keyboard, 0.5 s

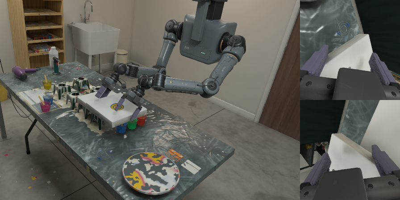R -224 673 1313, -47 75 -46, 11 57 81, 94. L -63 675 1147, -46 76 -47, -82 -56 -11, 94. Base. Camera 1628, 5 45 89, 99 -11 0

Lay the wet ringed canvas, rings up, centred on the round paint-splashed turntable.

B 14 145 0.0
